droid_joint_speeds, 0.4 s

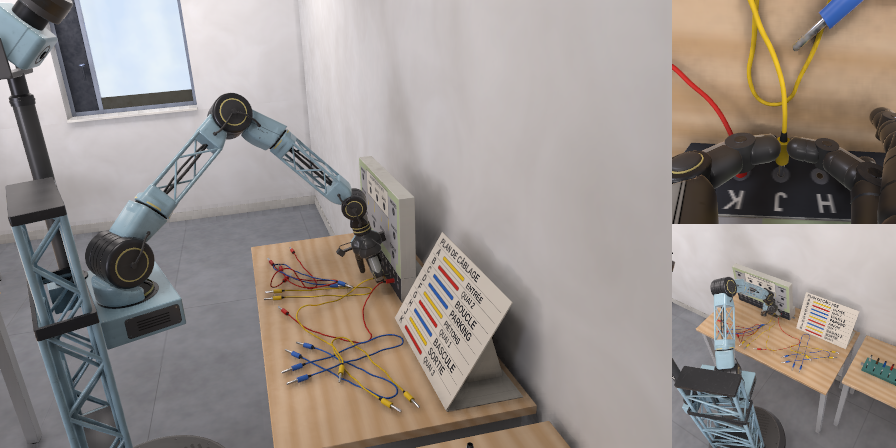R joints -17 48 -30 97 37 31 -103, 822 -74 38, 22 -8 -97, 33 94 0, 5, tips 0 -16 159, 30 95 176, 0 13 161, -30 95 176. Torso joints 470. Base. Camera -82 -1439 888, 45 81 -37, 86 -51 -7

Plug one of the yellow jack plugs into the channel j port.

[0.10, -0.07, 0.16, 0.11, 0.06, -0.32, -0.22, 1.00, 0.000, 0.000, 0.000, 0.000, 0.000, 0.000, 0.000, 0.000, 0.000, 0.000, 0.000, 0.000, 0.000, 0.000, 0.000, 0.000]
